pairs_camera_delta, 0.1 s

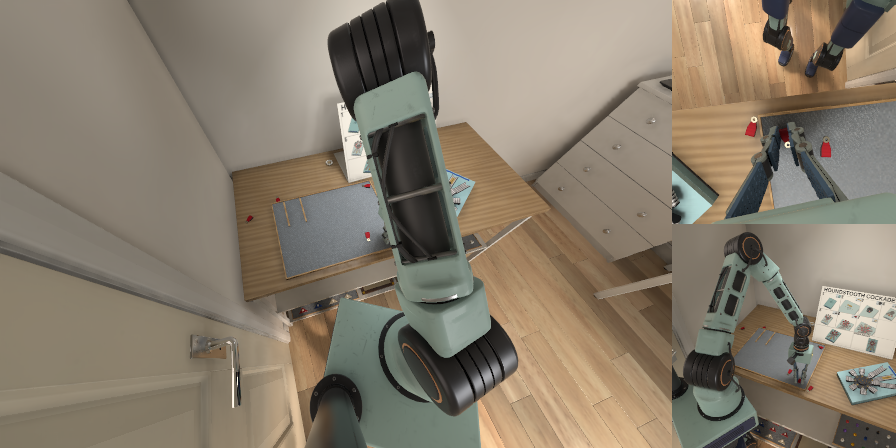R 189 45 786, 5 60 80, -90 37 -22, 15. Base. Camera 730, 0 -52 -86

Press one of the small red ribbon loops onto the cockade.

position x=+0 y=-2 z=-3 grip=-15 | base forward=+0 left=+0 turn_left=+0.0
